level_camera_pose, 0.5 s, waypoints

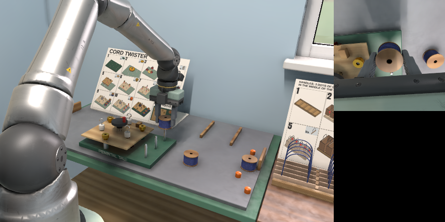R 16 428 962, 0 100 -1, 89 0 -45, 49. Base. Camera 539, 2 38 93, 100 -5 0
R504607490500600499589500455049 B500500500

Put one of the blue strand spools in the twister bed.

R504610491500600499589500455039
